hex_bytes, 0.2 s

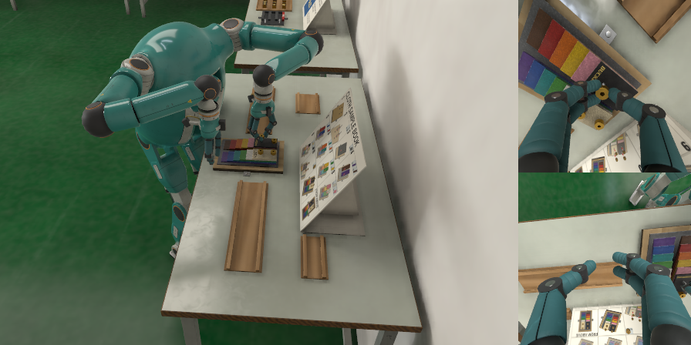R -136 815 1059, 1 100 0, 11 0 99, 23, tips 0 -21 145, 12 19 146, -12 20 147. L 21 889 1280, 0 100 0, 85 0 53, 9, tips 0 13 144, 12 -13 146, -12 -13 145. Base. Camera 1813, 1 64 77, 100 -1 0

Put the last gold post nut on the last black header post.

800800800800800800CF480080080080080080080080080080C802835800800800FFF800800800800800800800800800800800800
